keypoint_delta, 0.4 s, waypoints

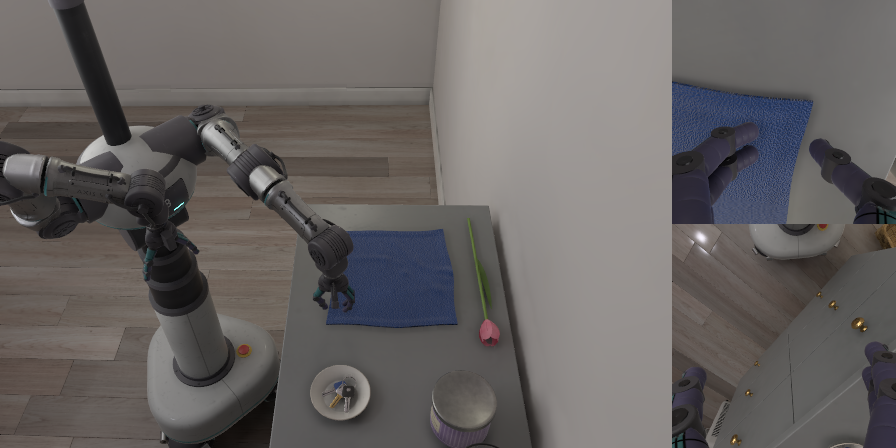R -338 829 716, 0 100 0, 74 0 67, 83, tips 0 -50 96, 8 49 97, -8 49 97. L -41 964 708, 0 100 0, -100 0 2, 28, tips 0 20 96, 8 -19 97, -8 -19 97. Camera 1009, -3 72 69, 100 4 0

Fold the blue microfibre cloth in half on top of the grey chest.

L502531494497500505506500509t500500500i500500500m500499500
